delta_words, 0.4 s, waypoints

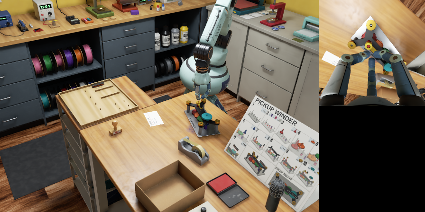R 219 887 1398, 1 100 -1, 51 -2 -86, 9, tips 0 -13 146, 11 7 146, -11 6 146. Base. Camera 1824, 0 56 83, 100 -1 0

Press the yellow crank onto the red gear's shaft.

R left 3 down 5 away 12 cw 15 close 9t500508500i495496501m506497501 B500500500
